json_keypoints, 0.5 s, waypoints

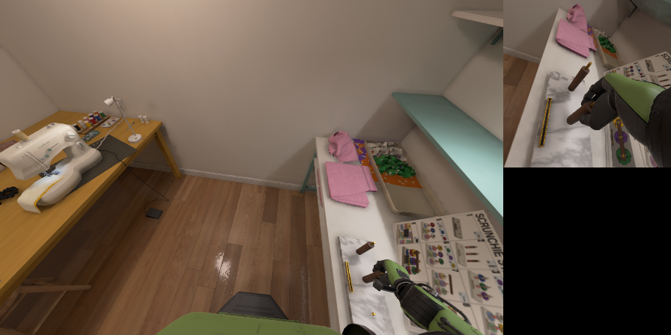R 280 -438 868, 0 1 -100, 86 -51 -1, 15, tips 15 32 124, 24 63 125, 5 61 125, -10 40 59. Base. Head 5 48. Camera 128 7 1584, 67 6 -74, 9 -100 0
{"arm": {"points": [279.9, -438.8, 987.9, 264.7, -428.7, 868.0, 295.0, -446.6, 867.9], "thumb": [14.5, 31.8, 123.6], "index": [24.0, 63.2, 124.8], "middle": [5.4, 60.9, 124.7], "ring": [-9.9, 40.3, 59.2]}, "base": [0.0, 0.0, 0.000], "head": [0.086, 0.837]}

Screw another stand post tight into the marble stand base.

{"arm": {"points": [279.8, -438.1, 988.0, 273.7, -429.4, 867.9, 287.2, -446.7, 868.0], "thumb": [17.0, 37.5, 121.7], "index": [22.7, 60.7, 124.2], "middle": [6.0, 59.2, 123.9], "ring": [-9.9, 42.8, 55.7]}, "head": [0.087, 0.840]}
